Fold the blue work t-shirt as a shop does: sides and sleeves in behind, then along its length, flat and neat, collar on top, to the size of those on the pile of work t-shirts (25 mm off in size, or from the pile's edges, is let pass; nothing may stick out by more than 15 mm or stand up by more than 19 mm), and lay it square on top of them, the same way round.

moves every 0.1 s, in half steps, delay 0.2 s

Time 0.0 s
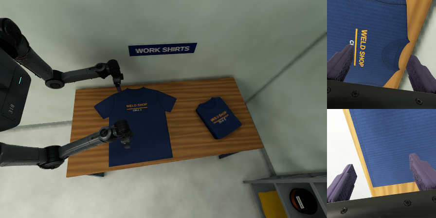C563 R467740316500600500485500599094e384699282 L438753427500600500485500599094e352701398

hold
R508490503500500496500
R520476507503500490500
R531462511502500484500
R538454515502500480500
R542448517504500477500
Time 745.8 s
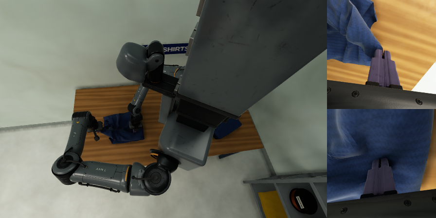C563 R470805353486598486595517525002e502693420 L413764338497599510403500475002e427661266

R500450511499500498506 L502502499
R495448515497500499500e499464524
R491448519497498497509
R485448526
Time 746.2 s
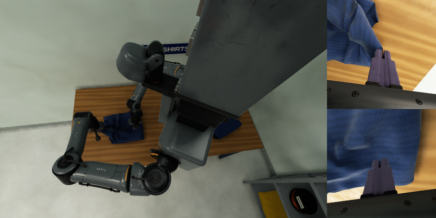C563 R470794355487598485595517525002e503686426 L414765338497599510403500475002e427662266

R481448527497500497509
R476452531497500497500
R471456536497500497509
R468458537
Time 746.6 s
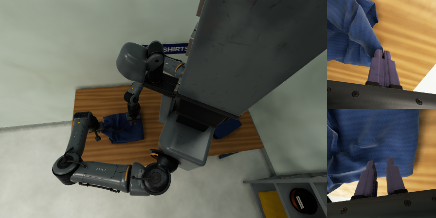C563 R465782362489598483596516525020e504678431 L414765338497599511403500475002e427662266

R467462540498498496510
R463468537
R462472535497500499507
R466476533497500499500
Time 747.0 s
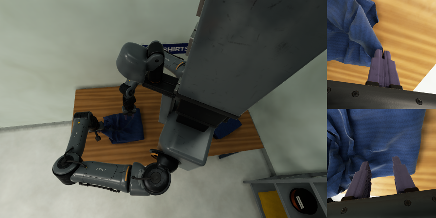C563 R458774370491598481596514526039e505671435 L414765338497599510403500475002e427662266

R473482528e494476502
R483490516e493484499
Re497496499
hold
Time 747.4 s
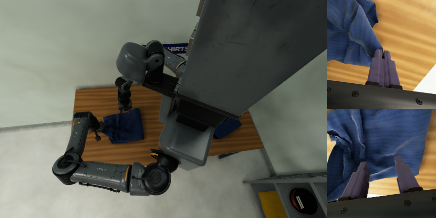C563 R452770376491598480596514526046e504667436 L413764338497599510403500475002e427662266

hold
hold
hold
R487504501501500497500
R475508502501500497504
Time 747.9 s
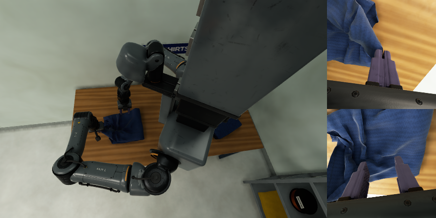C563 R452770376491598480596514526046e504667436 L414765338497599510403500475002e427662266

R468510502501500497500
R465512504503500497500
R460514503505500496500
R456514503505502496500
